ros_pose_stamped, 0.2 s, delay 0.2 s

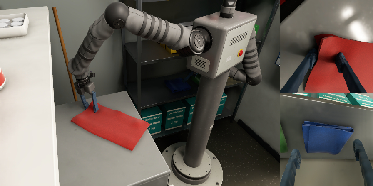R 326 -241 142, 48 0 -88, 0 100 0, 124. L 321 654 320, -12 -5 -99, -91 -39 13, 45. Camera -481 994 1037, 61 -52 -60, -65 -76 0
right_pose: {position: {x: 0.3256, y: -0.2412, z: 0.1422}, orientation: {x: 0.000, y: 0.969, z: 0.000, w: 0.247}}
right_gripper: {position: 0.1240}
left_pose: {position: {x: 0.3212, y: 0.6536, z: 0.3196}, orientation: {x: 0.832, y: -0.551, z: -0.035, w: 0.054}}
left_gripper: {position: 0.0453}

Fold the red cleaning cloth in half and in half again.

right_pose: {position: {x: 0.3255, y: -0.2411, z: 0.1423}, orientation: {x: 0.000, y: 0.969, z: 0.000, w: 0.247}}
left_pose: {position: {x: 0.3016, y: 0.6456, z: 0.3171}, orientation: {x: 0.831, y: -0.550, z: -0.045, w: 0.065}}
left_gripper: {position: 0.0320}
